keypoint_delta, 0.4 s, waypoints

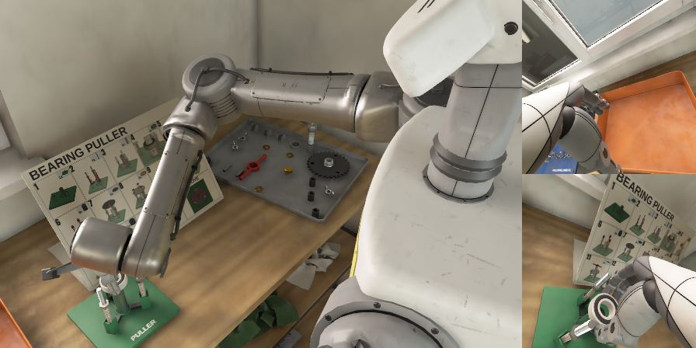R -291 730 572, 0 100 0, -29 0 96, 44, tips 14 20 134, 26 80 135, 7 80 135, -12 47 60. L -447 513 244, 0 100 0, 95 0 -32, 104, tips 9 10 133, 25 -112 135, 6 -113 135, -11 -113 131. Base. Camera 854, 0 63 78, 100 0 0

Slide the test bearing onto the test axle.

R501508500495501513503501485t499519496i499489498m500492498r500500500 L500500500500500499500500501 B500499500
